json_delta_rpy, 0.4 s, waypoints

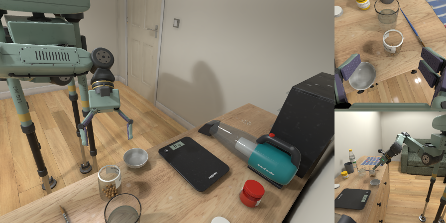R 663 31 134, 65 -23 -72, -33 -94 0, 110. Camera 1055 -126 482, -63 60 -50, 64 76 11

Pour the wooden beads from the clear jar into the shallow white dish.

{"arm": {"position": {"x": 2.8, "y": -0.8, "z": -5.9}, "rotation": {"roll": -0.3, "pitch": -1.6, "yaw": 0.0}}}
